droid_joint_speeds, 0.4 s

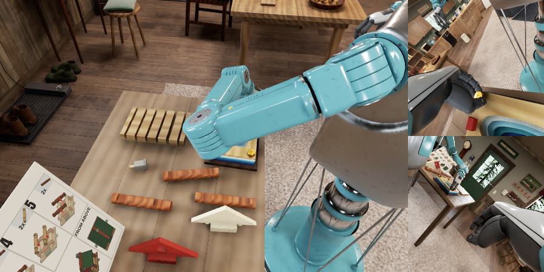R joints -34 64 39 103 123 -69 -73, 340 -413 204, 17 30 -94, 47 81 34, 12, tips 16 33 125, 21 60 126, 4 60 125. L joints 49 47 -70 110 77 -54 -37, 369 118 70, 0 1 -100, -4 100 1, 13, tips 19 -33 123, 23 -62 124, 5 -62 124. Torso joints 360. Base. Camera -130 717 748, 55 -42 -72, -60 -80 1

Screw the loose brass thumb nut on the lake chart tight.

[0.00, 0.00, 0.00, 0.00, 0.00, 0.00, 0.00, 0.88, 0.000, 0.000, 0.000, 0.000, 0.000, 0.000, 0.000, 0.000, 0.000, 0.44, -0.62, -0.23, -0.86, 0.74, -1.21, -2.17, 1.00, -0.005, 0.005, 0.002, 0.000, 0.000, 0.000, 0.002, -0.002, 0.002, 0.000, 0.000, 0.000, 0.000]
